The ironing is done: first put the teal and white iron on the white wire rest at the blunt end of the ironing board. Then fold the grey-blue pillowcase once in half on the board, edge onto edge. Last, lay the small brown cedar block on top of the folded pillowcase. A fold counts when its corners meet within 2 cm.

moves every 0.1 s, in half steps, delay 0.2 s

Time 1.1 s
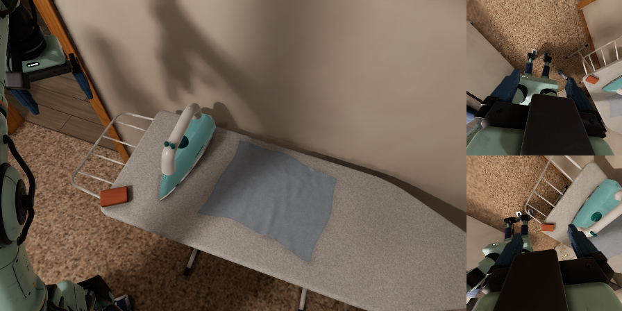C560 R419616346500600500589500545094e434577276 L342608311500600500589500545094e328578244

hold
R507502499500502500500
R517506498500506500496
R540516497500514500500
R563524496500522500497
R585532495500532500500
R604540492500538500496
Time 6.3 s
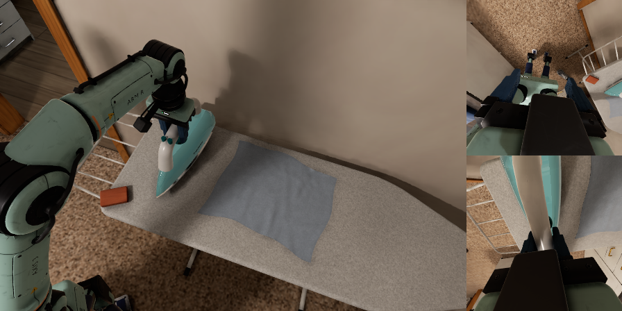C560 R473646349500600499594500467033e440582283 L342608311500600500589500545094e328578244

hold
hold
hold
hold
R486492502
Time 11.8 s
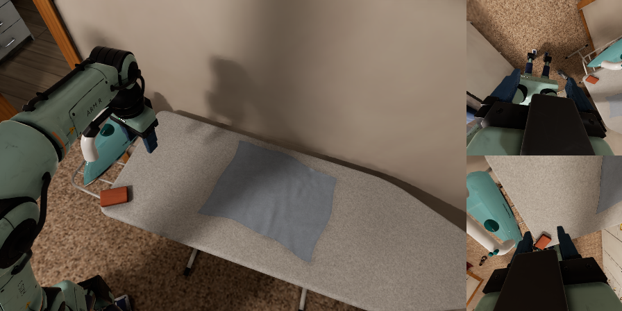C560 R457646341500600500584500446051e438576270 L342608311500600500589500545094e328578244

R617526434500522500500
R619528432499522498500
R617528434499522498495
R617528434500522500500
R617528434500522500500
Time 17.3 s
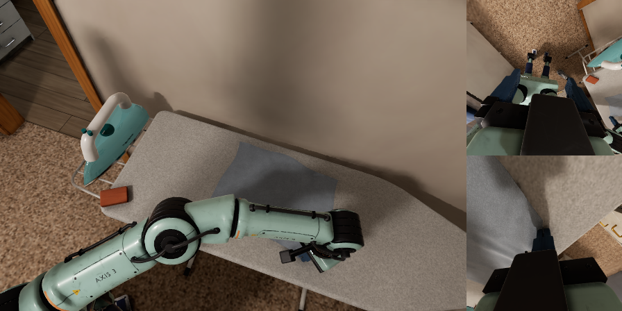C560 R558680283500600500550500414002e483620282 L342608311500600500589500545094e328578244

R498468507
R497460508
R495464510
R495474510
R497486505
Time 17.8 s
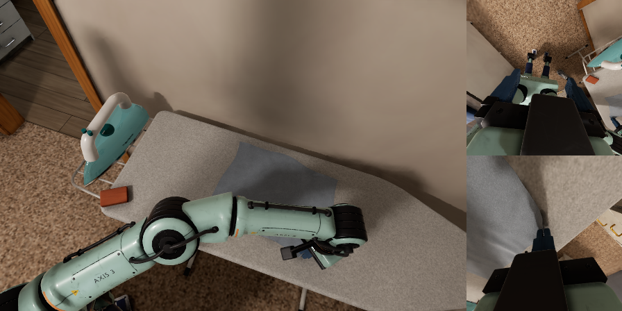C560 R557674285500600500551500414002e482618282 L342608311500600500589500545094e328578244

hold
hold
hold
R495494512
R488488526
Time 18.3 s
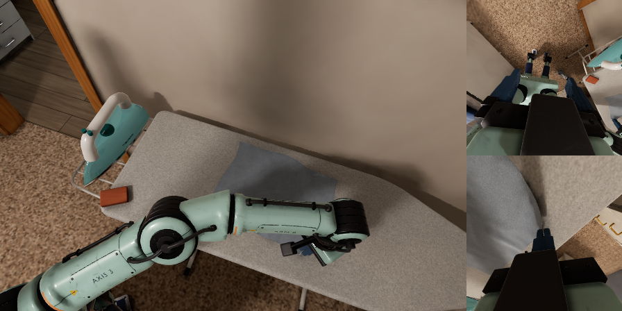C560 R557673286500600500551500414002e482617282 L342608311500600500589500545094e328578244

R476480555500494500500
R466476580500484500500
R455474604500462500500
R449476618500444500500
R445478629500434500500
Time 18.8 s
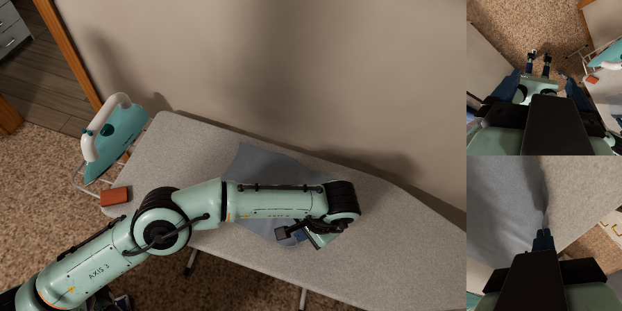C560 R552669298500600500558500419002e477614287 L342608311500600500589500545094e328578244

R445480632500430497500
R445480632502430493500
R441480627503428492500
R427480605503426495500
R412480576500422497500e430448526
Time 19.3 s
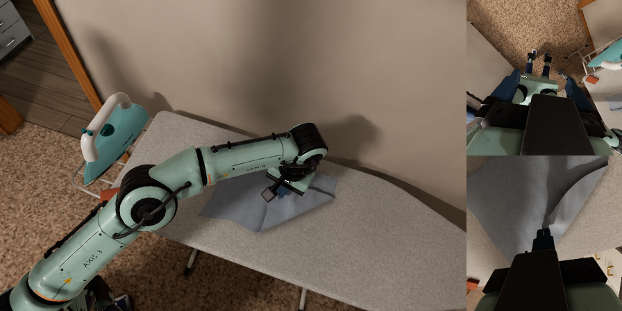C560 R540664326503600501590498457002e469612296 L342608311500600500589500545094e328578244

R394482533497420503500e413420506
R383490493494420505500e409404480
R380510456494434505500
R383534435495448504500
R392554421497464503500
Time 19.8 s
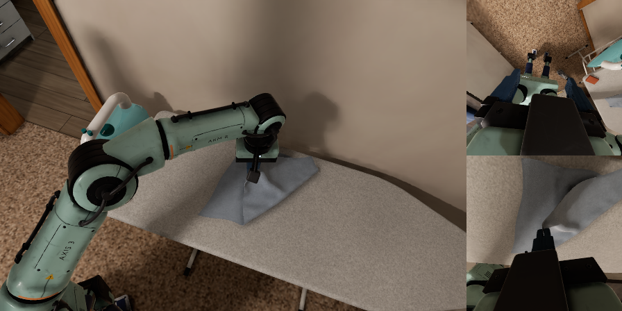C560 R518662332502600501599498513002e452595295 L342608311500600500589500545094e328578244

R401566419497472503500
R412568420497478503500
R422564428498482501500
R440548443498488501500
R459534461498492501500
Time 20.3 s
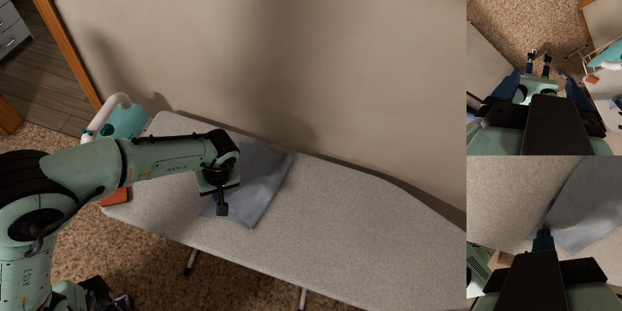C560 R499673317501600500594499533002e444582281 L342608311500600500589500545094e328578244

R479518479
R492508491500498500514
R497502497500498500509
hold
R493500498
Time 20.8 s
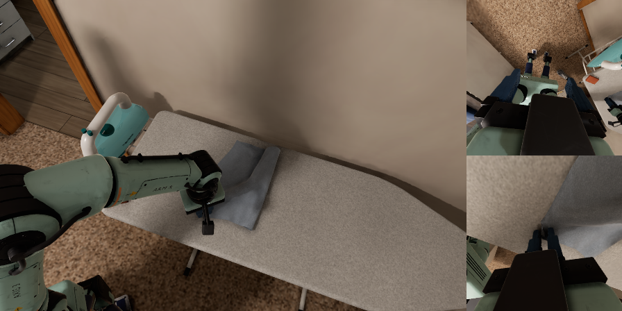C560 R492679311500600500593500538015e442578274 L342608311500600500589500545094e328578244

R485500495500500500508
R477498491
R471494488500500500513
R471482488
R475470490500500500507
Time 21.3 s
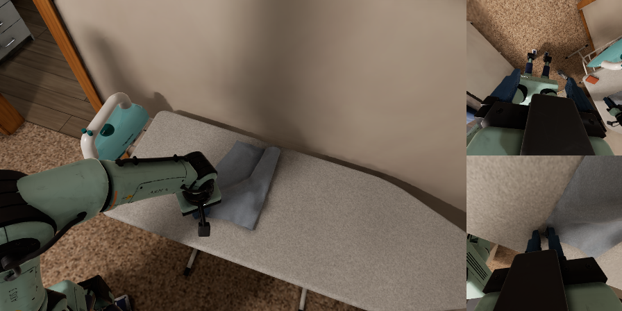C560 R490679310500600500592500538032e441578272 L342608311500600500589500545094e328578244

R483466493
R490470495
R496482498
R499490498
hold
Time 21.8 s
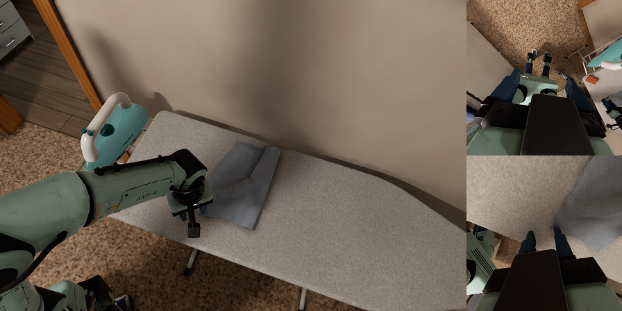C560 R486673308501600500593499538040e439575264 L342608311500600500589500545094e328578244

hold
hold
R506498510501506502500
R514494522501512502504
R528488542503526500500
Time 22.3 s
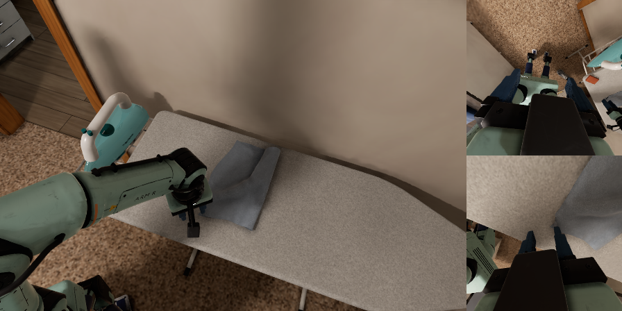C560 R485672308500600500593500538040e439575263 L342608311500600500589500545094e328578244

R542482561504538499500
R556476581507550499500
R564474593509556498500
R569476599509560498500
R572482602509562498500
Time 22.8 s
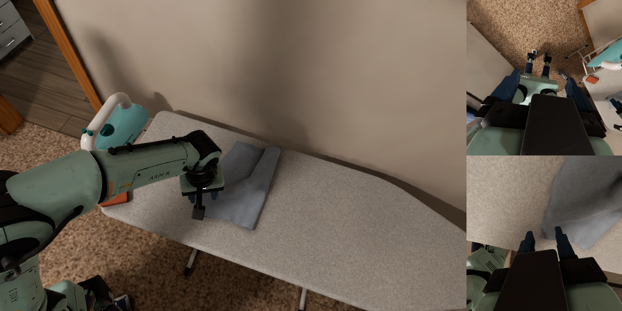C560 R495668321501600504600499510044e442579275 L342608311500600500589500545094e328578244

R573488603509562498500
R572492605509562498500
R572498605509562498500
R572500602510562497500
R569506596510558497500
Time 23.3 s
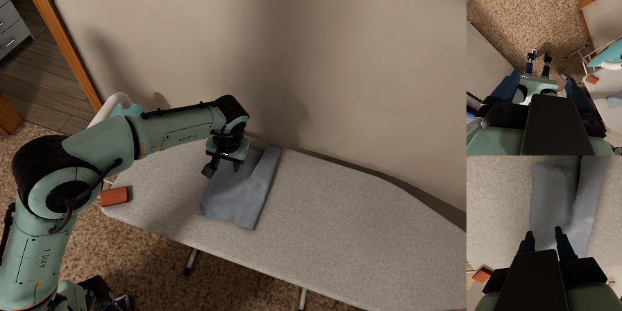C560 R510665344505600508593498464044e448593295 L342608311500600500589500545094e328578244

R562508584509552498500
R548508565507538499500
R531506545504526499500
R517502525504514499500
hold
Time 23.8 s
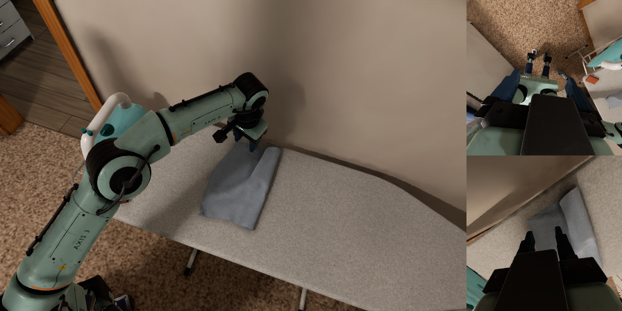C560 R522667360509599510575500434044e459613306 L342608311500600500589500545094e328578244

hold
hold
hold
R500510497502500496492
R499522493503500492465
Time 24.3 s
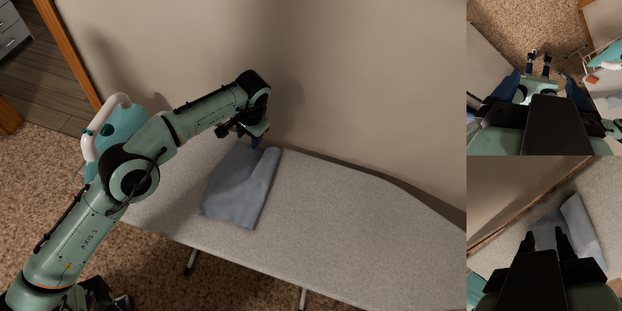C560 R523667362510599511573500432044e460615307 L342608311500600500589500545094e328578244

R498546486505500485500
R503560479509500479500
R524556469508500482500
R548536464505500488500
R571516463
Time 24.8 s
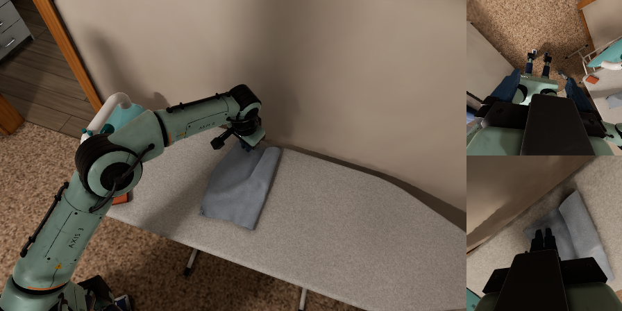C560 R523675359519597515573496432007e454608306 L342608311500600500589500545094e328578244

R578506465
R582502464
R579498466
R573484469
R560466475
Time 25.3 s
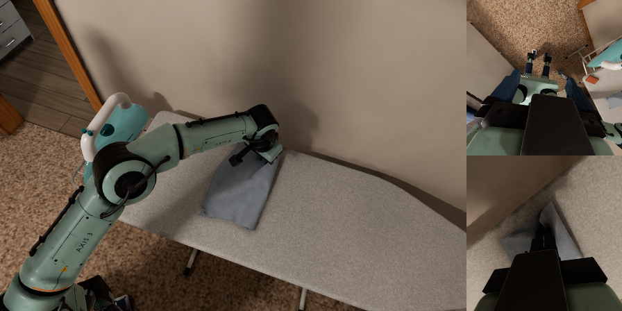C560 R538678351522596516573495432007e460611304 L342608311500600500589500545094e328578244

R541460483
R525464489
R512478495
hold
hold
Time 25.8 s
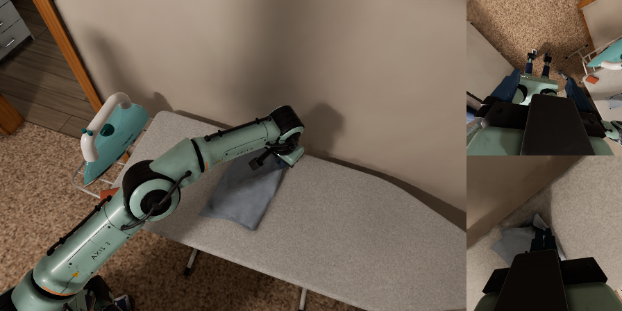C560 R549671347522596516573495432007e471620300 L342608311500600500589500545094e328578244

hold
hold
R495502507
R486504517501500502500
R469510535501500504500
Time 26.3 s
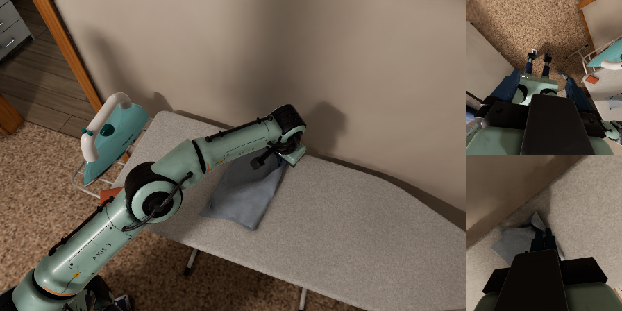C560 R549671347522596516573495432007e471620300 L342608311500600500589500545094e328578244

R454514550
R441520564502498506500
R435520569502498506500
R445522558502498506500
R457524545
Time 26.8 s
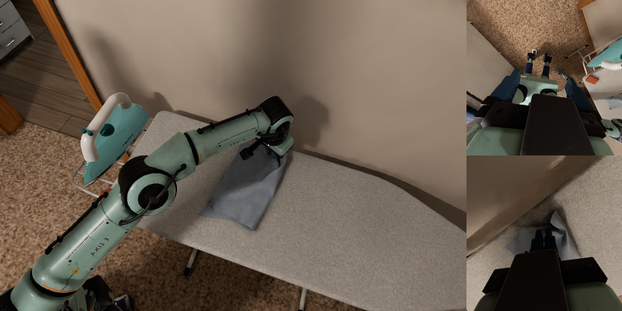C560 R541673356520596518573498432007e468620303 L342608311500600500589500545094e328578244

R477526525
R489524512
R497518503
R496508501
R489502502
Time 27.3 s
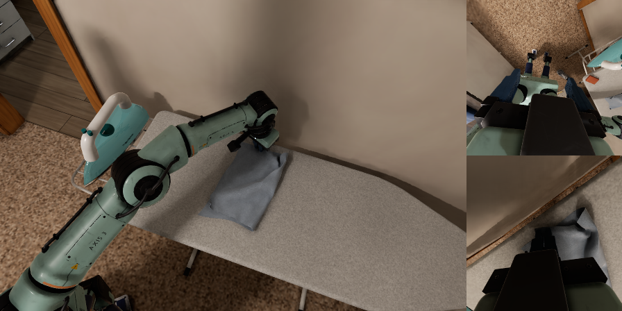C560 R534679363517597518574499432007e464621307 L342608311500600500589500545094e328578244

R477500501
R465500499
R458500497
R453500498
R455500499
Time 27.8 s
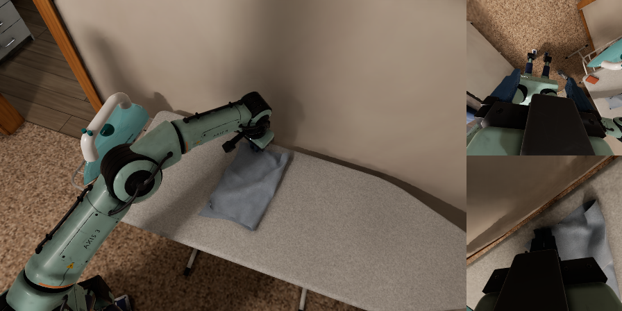C560 R529679363517597518574500432007e461617307 L342608311500600500589500545094e328578244

R457500500
R463500500
R476500500
hold
R497494500
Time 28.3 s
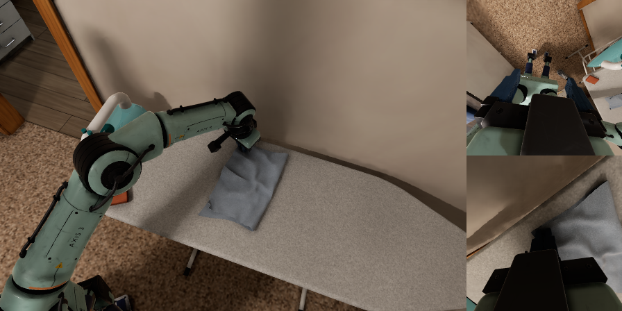C560 R520679363518597518574500432007e452607307 L342608311500600500589500545094e328578244

R500484500
R500468500
R500456500
R502458499
R502468499
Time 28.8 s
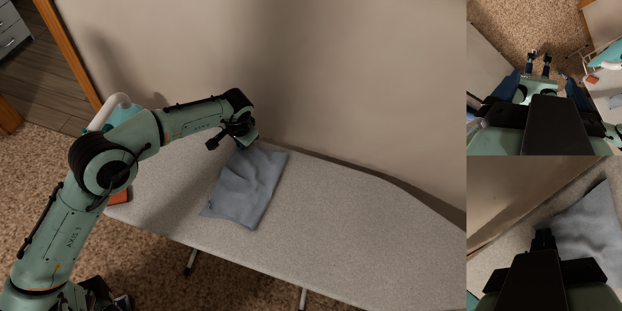C560 R520676363518597518574500432007e452607306 L342608311500600500589500545094e328578244

hold
hold
hold
hold
R494498490500500503500
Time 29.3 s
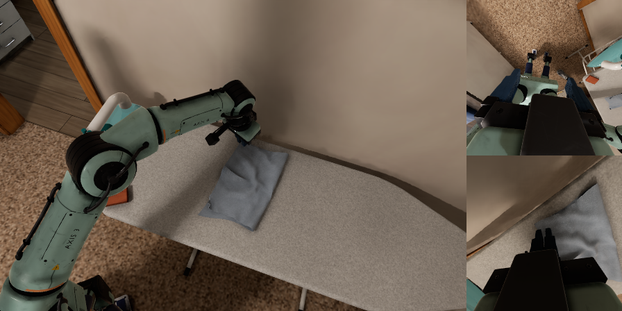C560 R520671363518597518574499432007e452605305 L342608311500600500589500545094e328578244

R489498475497500505500e491486492
R478494447492500507500e482466482
R469494424491500508500e475450468
R461496399488500510500
R455500386486500512500
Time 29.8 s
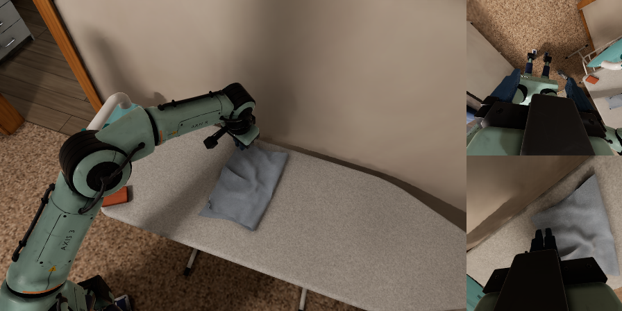C560 R518670358515598516574500432007e450603304 L342608311500600500589500545094e328578244

R454506379483500514500
R451512379483500514500
R453516384485500516500
R458518396488500513500
R469516421489500509500
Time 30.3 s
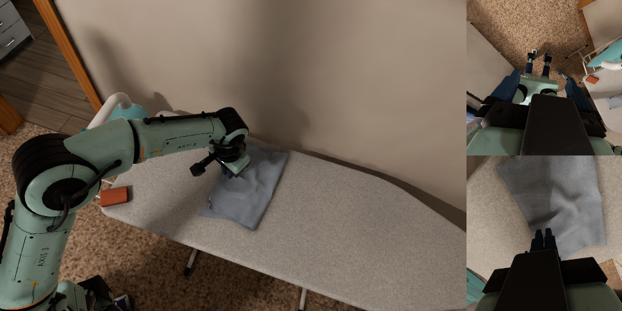C560 R507671331505600505574500432007e445588290 L342608311500600500589500545094e328579244

R480514446492500507500
R489508472
hold
hold
R499500498
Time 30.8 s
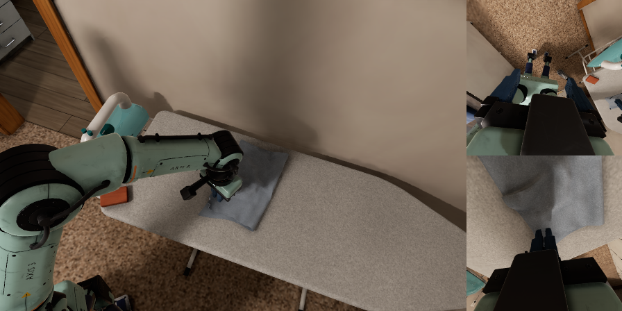C560 R503674320500600501573500432007e444584284 L342608311500600500589500545094e328579244

hold
hold
R500506500
R500512500
R500522500
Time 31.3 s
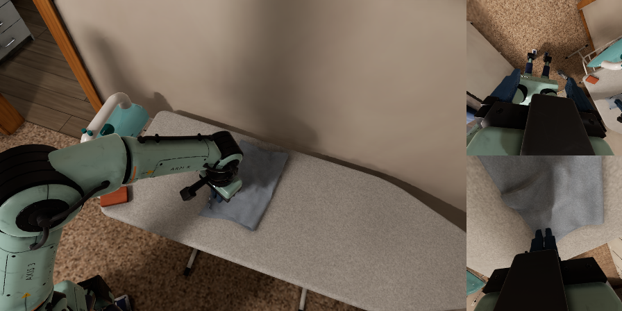C560 R503674319500600500573500432007e444584284 L342608311500600500589500545094e328579244

R500526500
R500526500
R500522500
hold
R499506498
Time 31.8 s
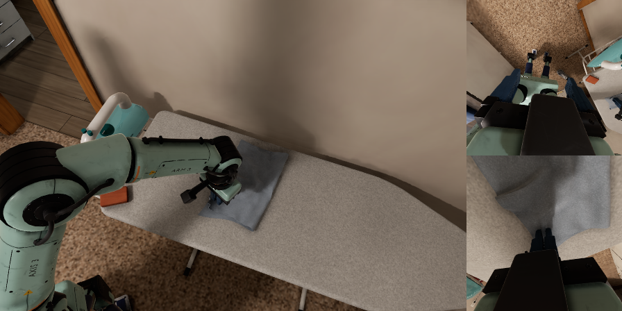C560 R503679320500600500573500432007e445586287 L342608311500600500589500545094e328579244

R493502492
R487500485
R480500477
R477500473
R475500474
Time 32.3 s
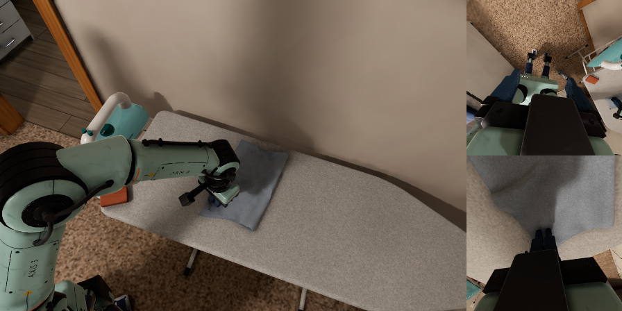C560 R501680318500600500573500432007e444585286 L342608311500600500589500545094e328579244

R478500477
hold
R493498492
R499492498
R499484498
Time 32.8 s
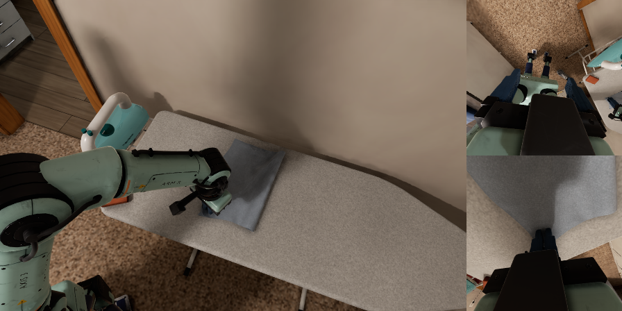C560 R497680313500600500573500432007e443581279 L342608311500600500589500545094e328579244

R500470500
R500458500
R500458500
R500468500
R500482500
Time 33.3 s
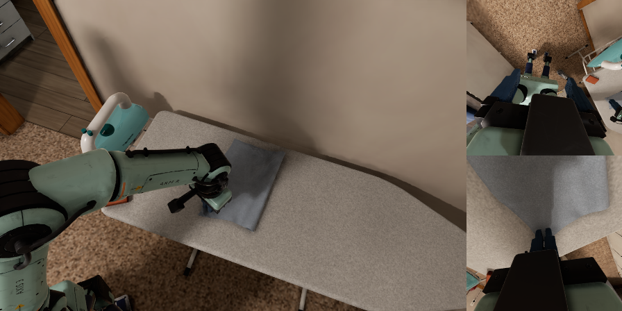C560 R497674313500600500573500432007e443580276 L342608311500600500589500545094e328579244

hold
hold
hold
R506500510
R514500525
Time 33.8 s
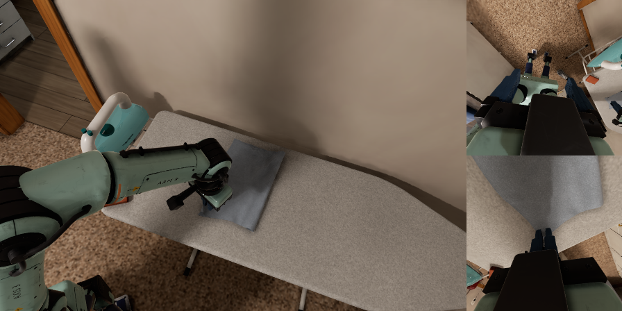C560 R497671313500600500573500432007e442579274 L342608311500600500589500545094e328579244

R526502552503500497500
R538502575505500496500
R548502596506500495500
R554502609506500495500
R558502616506500495500
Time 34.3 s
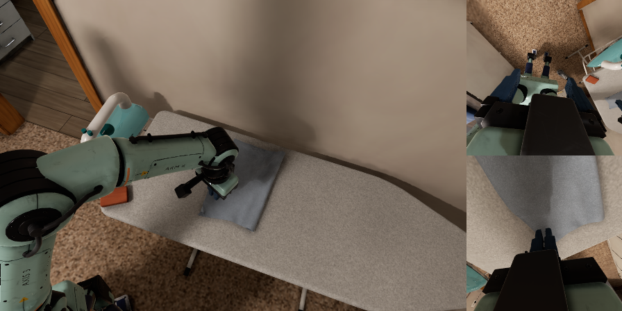C560 R503671325502600502573500432007e444584285 L342608311500600500589500545094e328579244

R561504619508498493500
R561504619508500493500
R561504617508500493500
R554506606508500493500
R546512590506500495500
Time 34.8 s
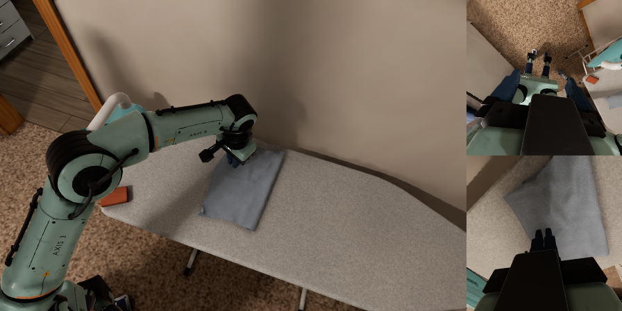C560 R515671350506600507573500432007e451603303 L342608311500600500589500545094e328579244

R534524563505500496500
R520532538503500497500
R510536518
R504532507
R501522504
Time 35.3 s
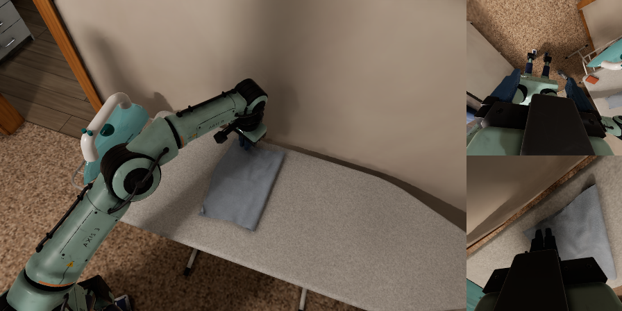C560 R522677363508599509574500432007e460619309 L342608311500600500589500545094e328579244

R501512502
R509504495
R515500487
R521500482
R521500482
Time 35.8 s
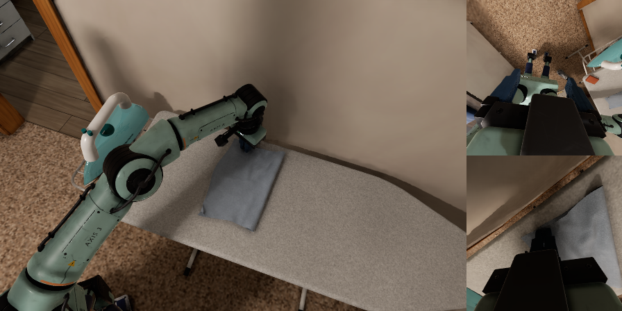C560 R523679363509599509574500432007e460620309 L342608311500600500589500545094e328579244

R516500488
R508498493
R502492499
R502482499
R500466500
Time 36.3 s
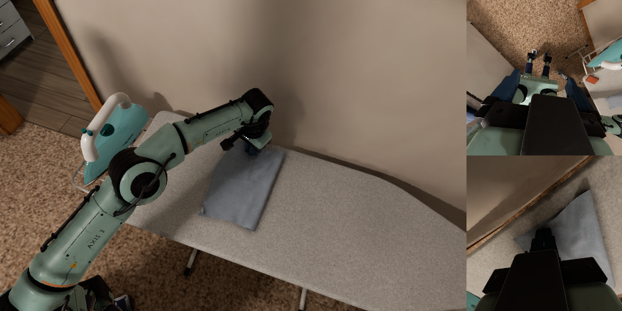C560 R526679360508599509574500432007e462621308 L342608311500600500589500545094e328579244

R502456499
R500456500
R500466500
hold
hold
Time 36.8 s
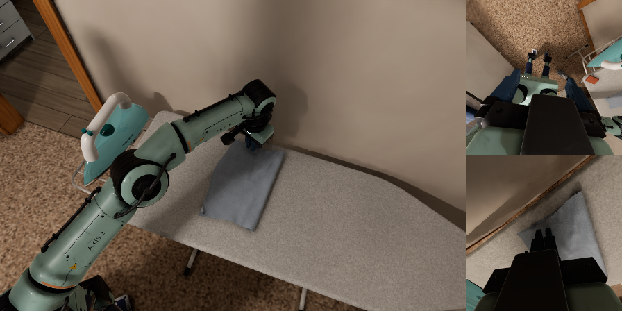C560 R526671360509599510574500432007e464621307 L342608311500600500589500545094e328579244

hold
hold
R492508507
R485520510
R479534515
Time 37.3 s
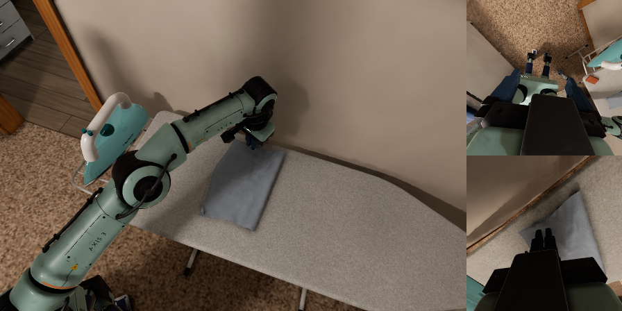C560 R526671360509599509574500432007e464621306 L342608311500600500589500545094e328579244

R476542515
R481542511
R488536508
R497522503
hold
